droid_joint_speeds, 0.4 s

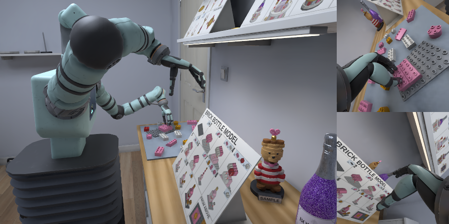R joints 121 87 -81 135 -148 123 -141, 413 -265 383, 16 -27 -95, 93 -27 23, 81, tips 13 -10 103, 18 89 104, 3 89 105. L joints 23 36 11 93 107 -118 -16, 467 337 56, 1 0 -100, -43 90 0, 22, tips 13 -22 105, 18 -56 106, 3 -56 106. Torso joints 274. Base. Camera 228 -883 504, 19 94 -29, 98 -20 -2

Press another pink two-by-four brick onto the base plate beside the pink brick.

[0.00, 0.00, 0.00, 0.00, 0.00, 0.00, 0.00, 0.00, 0.000, 0.000, 0.000, 0.000, 0.000, 0.000, 0.000, 0.000, 0.000, 0.00, 0.00, 0.00, -0.01, -0.01, 0.00, -0.02, 0.75, 0.000, 0.004, 0.000, 0.000, -0.005, 0.001, 0.000, -0.003, 0.000, 0.000, 0.000, 0.000, 0.000]
